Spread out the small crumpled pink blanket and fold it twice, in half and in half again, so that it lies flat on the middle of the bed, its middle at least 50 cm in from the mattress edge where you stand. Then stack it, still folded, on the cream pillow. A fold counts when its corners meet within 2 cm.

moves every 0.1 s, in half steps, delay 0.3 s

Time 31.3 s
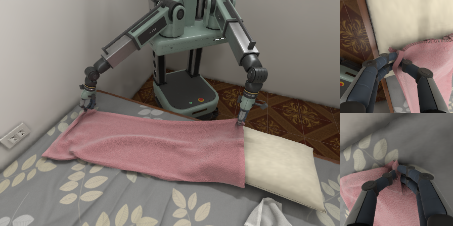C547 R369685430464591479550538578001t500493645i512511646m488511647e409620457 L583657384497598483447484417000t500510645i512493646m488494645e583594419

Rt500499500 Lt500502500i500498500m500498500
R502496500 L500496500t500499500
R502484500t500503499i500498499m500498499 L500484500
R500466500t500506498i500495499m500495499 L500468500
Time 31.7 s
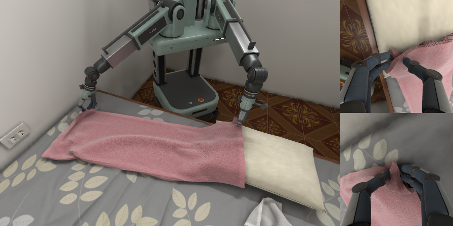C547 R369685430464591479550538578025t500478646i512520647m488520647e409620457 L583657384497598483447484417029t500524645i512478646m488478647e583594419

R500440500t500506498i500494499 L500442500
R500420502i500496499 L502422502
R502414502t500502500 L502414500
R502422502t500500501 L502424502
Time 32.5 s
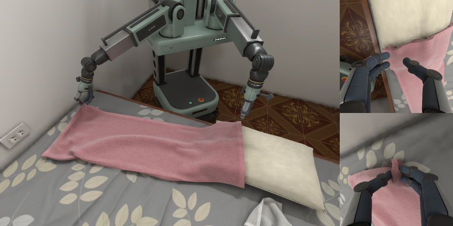C547 R369670430464591479550538578013t500485644i512514645m488515646e410607458 L583642384497598483447484417027t500523645i512478646m488479647e583581420

Rt500496501i500503500m500504500 L502498500
hold
Ri500503500
hold
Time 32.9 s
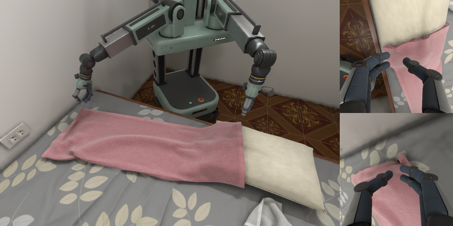C547 R369666430464591479550538578014t500484645i512516646m488515646e410604458 L583639384497598483447484417027t500523645i512478646m488479647e583578420

hold
R498500492504486504500t500488500i500511500m500511500
R495500484510470510500i500511500
R493504470519440517500
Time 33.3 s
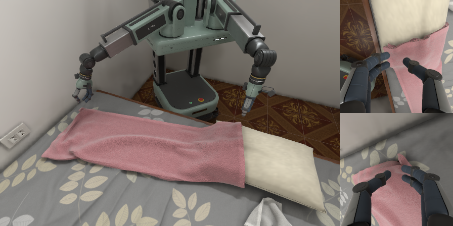C547 R369666430464591479550538578021t500480646i512519646m488519646e410604458 L583639384497598483447484417027t500523645i512478646m488479647e583578420

R488506463527416523500t500496500
R486508455531400527500
R484508451533394528500
R486508449533392528500
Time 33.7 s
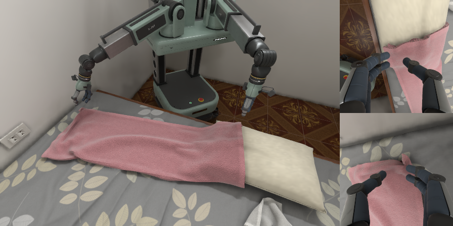C547 R367667426463590477522533592043t500469646i512529646m488529646e409605455 L583639384497598483447484417027t500523645i512478646m488479647e583578420

R486508449535392528500
R484508449535392528500
R484506451535392528500
R484506453533396528500
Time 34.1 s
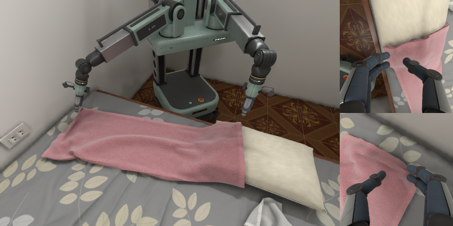C547 R365669418464589472466515593044t500469646i512530646m488530646e406607451 L583639384497598483447484417027t500523645i512478646m488479647e583578420

R486506459529404527500
R491504470521434517500
R495500482510464510500
hold
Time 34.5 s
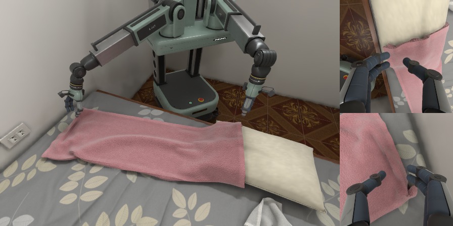C547 R362671409468590469414486549044t500469646i512530646m488530646e400609443 L583639384497598483447484417027t500523645i512478646m488479647e583578420

hold
hold
hold
R500502502498500498500t500495500i500505500m500505500
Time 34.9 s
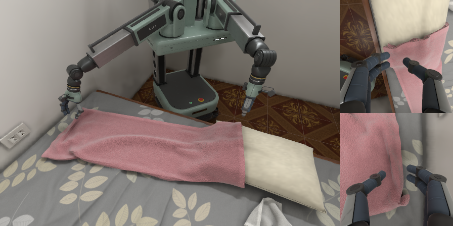C547 R361671406470590468408481534044t500469646i512530646m488530646e398609442 L583639384497598483447484417027t500523645i512478646m488479647e583578420

R498508504496500494500
R496516506494498490500i500505500
R494522508489496486500
R494526508487496483500
R494528508487494483500
R494532508489496484500
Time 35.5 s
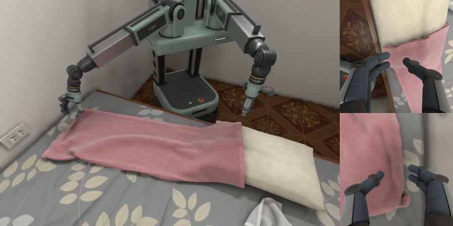C547 R361673407473590466407485534053t500464646i512534646m488534646e395612444 L583639384497598483447484417027t500523645i512478646m488479647e583578420

R494536506491496486500
R496540504
R498540502496498496500
R502532502
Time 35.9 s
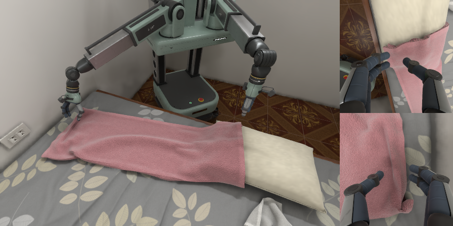C547 R360678408482590460405495532053t500464646i512535646m488534646e390616447 L583639384497598483447484417027t500523645i512478646m488479647e583578420

R502520500
hold
hold
hold
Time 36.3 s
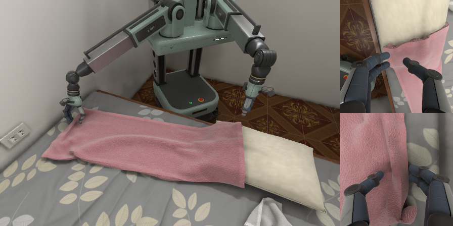C547 R360686408486589457405500531053t500464646i512535646m488534646e388623449 L583639384497598483447484417027t500523645i512478646m488479647e583578420

Rt500512500i500488500m500488500
hold
Rt500512500i500488500m500488500
Rt500513500i500488500m500488500
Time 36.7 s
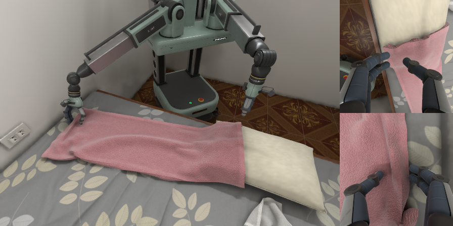C547 R360686408486589457405500531053t500464646i512535646m488534646e388623449 L583639384497598483447484417027t500523645i512478646m488479647e583578420

Rt500512500i500488500m500488500
Rt500505498i500496499m500497499
Rt500516494i500488496m500488496
Rt500525487i500481492m500481492
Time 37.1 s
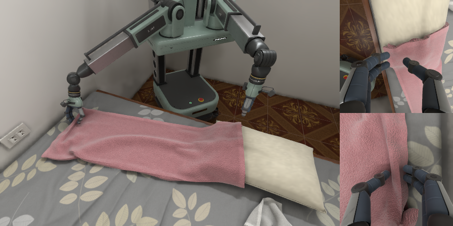C547 R360686408486589457405500531019t500482646i512518647m488518647e388623448 L583639384497598483447484417027t500523645i512478646m488479647e583578420

R500496498t500526486i500479491m500479491
R498494494496500500500t500520489i500483493m500483493
R495492486492500502500t500518490i500485494m500485494
R495488478488500505500t500517491i500486494m500486494
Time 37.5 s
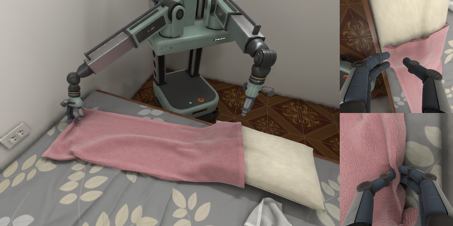C547 R360686408486589457405500531001t500492642i512510644m488510644e388623448 L583639384497598483447484417027t500523645i512478646m488479647e583578420

R495486474486500505500t500516492i500487495m500487495
R495486476488500505500t500515492i500488495m500488495
R495490482490500502500t500514493m500489496
R498494490494500502500t500514494i500489496
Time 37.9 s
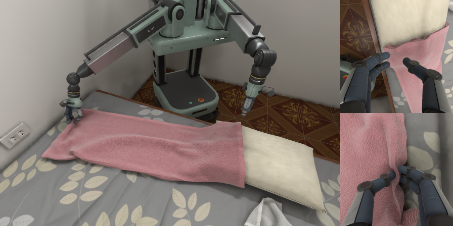C547 R359685406485587453405500531001t500492643i512510645m488510644e387623448 L583639384497598483447484417027t500523645i512478646m488479647e583578420

R500496496t500513494m500490496
Rt500512494i500490496
Rt500511495m500491497
Rt500510496i500491497m500492497
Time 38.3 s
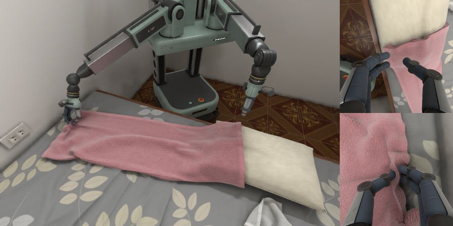C547 R358684403483584448405500531002t500491643i512511645m488510645e388624448 L583639384497598483447484417027t500523645i512478646m488479647e583578420

Rt500509496i500492497m500493497
Rt500508497i500493498m500493498
Rt500507497i500494498m500494498
R498500502t500506498i500495498m500495499
R494502502t500506498i500495498
R492506504t500505499i500496499m500496499
R492506504t500504499m500497499
Rt500499499i500500499m500501499
Rt500490500i500507500m500508500
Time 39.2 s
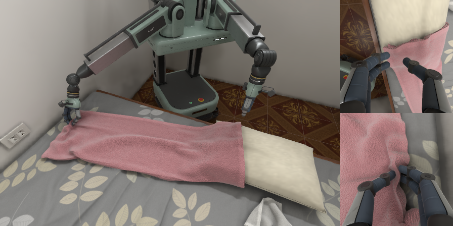C547 R357685403483584448405500531003t500491644i512511646m488511646e387625448 L583639384497598483447484417027t500523645i512478646m488479647e583578420

Rt500484501i500513500m500513500
Rt500485502i500513501m500513501
Rt500490501
Rt500496500i500504500
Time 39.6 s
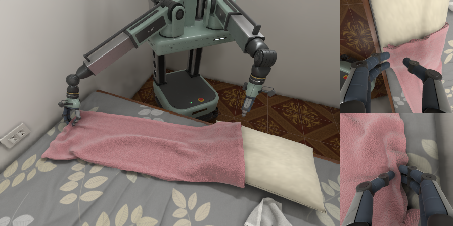C547 R357686403483584448405500531016t500483645i512517646m488516646e386625448 L583639384497598483447484417027t500523645i512478646m488479647e583578420

hold
R502494500
R502484500
R502470500
R508448506504500500500
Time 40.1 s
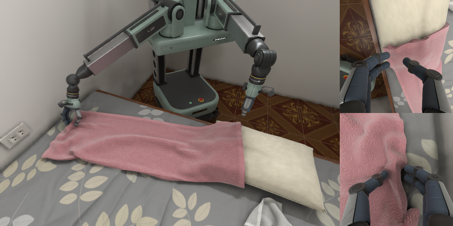C547 R357686403483584448405500531034t500474645i512525647m488525647e386625448 L583639384497598483447484417027t500523645i512478646m488479647e583578420

R515434511508500498500
R523428519514500495500
R527436521518500493500
R523452517
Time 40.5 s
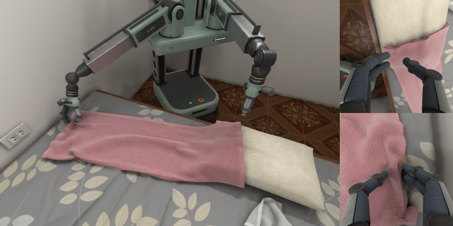C547 R357680404483584449405500531034t500474645i512525647m488525647e387619449 L583639384497598483447484417027t500523645i512478646m488479647e583578420

R517470511
hold
hold
hold
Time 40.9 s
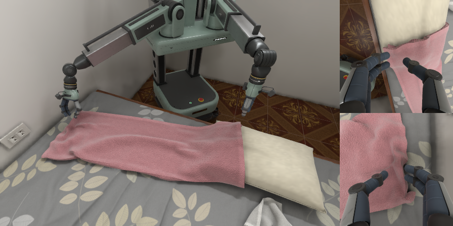C547 R361670407486589456405500531034t500474645i512525647m488525647e390609448 L583639384497598483447484417027t500523645i512478646m488479647e583578420

hold
R520482491t500488500i500512500m500512500 L500496498500508500500t500510500i500491500m500490500
R543462482498500502500t500482500i500518500m500518500 L500494498500520498500
R576434464494500502500 L502490494500538494500t500508500m500492500
R604412453492498502500 L502486494500554492500i500496500
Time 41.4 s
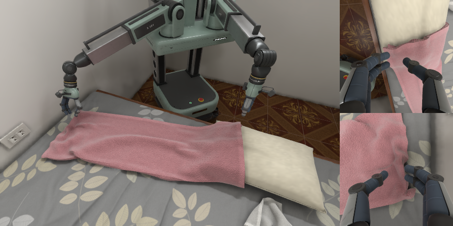C547 R362669407486589456405500531034t500474645i512525647m488525647e390609448 L583639384497598483447484417027t500523645i512478646m488479647e583578420

R623396442490498502500 L500484492500564492500m500499500
R633390440490498502500 L500484490500568492500
R639396437488496503500 L500484490498570490500
R645410439488494503500 L500482490498570490500
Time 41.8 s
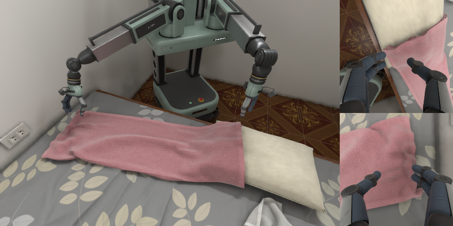C547 R373660402485588454405500531067t500457645i512542647m488542647e400601446 L583638383497599483432486428045t500532645i512470647m488470647e583577418

R653432441490488502500 L500482490498570490500
R663452442490484500500 L500484490500568492500
R669468442490480500500 L500484490500568492500
R673476444490478500500 L500484492500568490500
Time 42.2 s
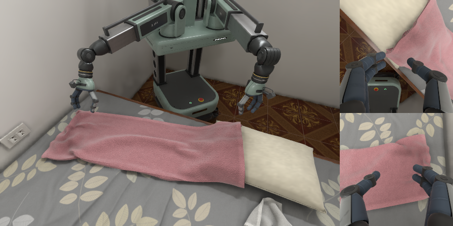C547 R396643392484584449404500529070t500456645i512543647m488543647e422588442 L582635382496599484408490462045t500532645i512469647m488469647e584575416

R673478444492478500500 L500482492500570490500
R675478443492478500500 L500484492500568490500
R675478443492478500500 L500486492500554494500
R675476443490478500500 L500490494500536496500
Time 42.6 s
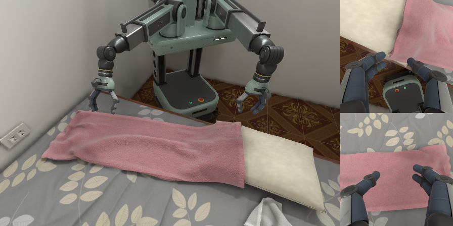C547 R428636380490581442401500517070t500456645i512543647m488543647e449584437 L582632380495599486400496507045t500532645i512469647m488469647e584572413

R673476444490478498500
R673478444490478498500
R673480444492478498500 L502498500498502500500
R676482445492478500500
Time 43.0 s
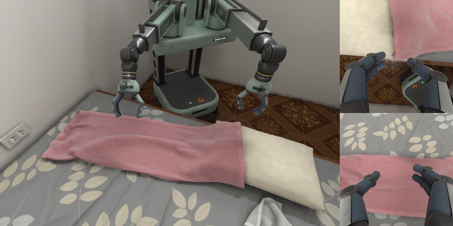C547 R459632370497578438400500505070t500456645i512543647m488543647e470582431 L582630378495599487407500536045t500532645i512469647m488469647e584570411

R676488449492478500500
R678494455494480498500 L500498502500500500500
R678502457494482498500
R680504459494482498500
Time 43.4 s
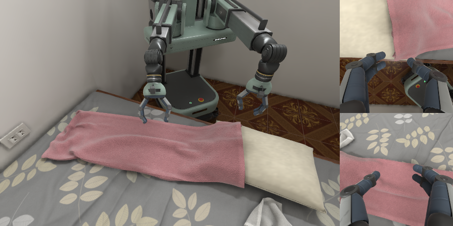C547 R489629360505575434400500492070t500456645i512543647m488543647e490582424 L582630378495599487407500538045t500532645i512469647m488469647e584570411

R680506461494482498500
R680506461494482498500
R680506461496482496500
R676506461496482498500
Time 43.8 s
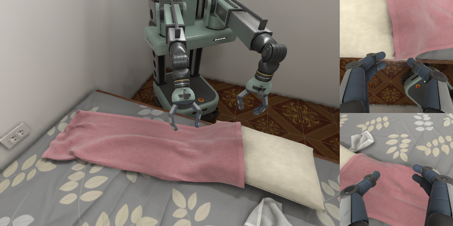C547 R516629353512573433402500483070t500456645i512543647m488543647e506583419 L582630379495599487407500538045t500532645i512469647m488469647e584570412

R659506466496484498500
R635506471496486498500
R591502482496490498500
R550500492
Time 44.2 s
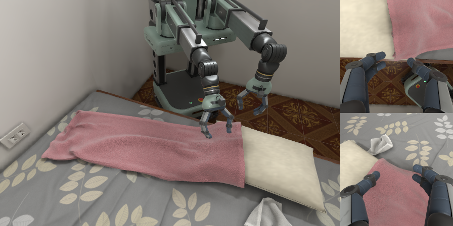C547 R550631345520571432404500471070t500456645i512543647m488543647e533586410 L582630378495599487407500538045t500532645i512469647m488469647e584570411

R518498497
R506498500
hold
hold
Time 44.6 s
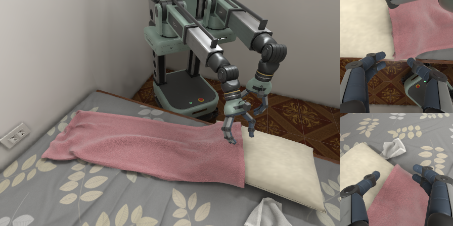C547 R565632342524570432406500466070t500456645i512543647m488543647e542587407 L582630378495599487407500538045t500532645i512469647m488469647e584570412

hold
hold
hold
R498498502
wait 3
